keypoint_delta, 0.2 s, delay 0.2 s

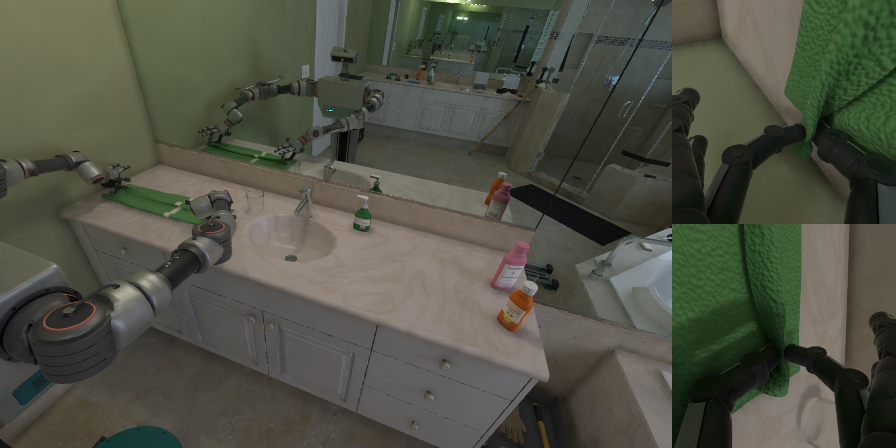R -483 754 1139, -15 57 80, 12 -80 59, 0, tips 0 -11 143, 23 78 145, 0 7 143, -23 87 141. L -997 740 1317, -16 57 81, -11 80 -59, 1, tips 0 30 145, 23 -77 145, 0 12 139, -23 -78 145. Base. Camera 795, 4 57 82, 100 -7 0

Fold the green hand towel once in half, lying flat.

R500500500501496503500503497t500523487i500500500m500467478r500500500 L500500500500496502499503497t500486496i500500501m500507496r500500500 B500500500
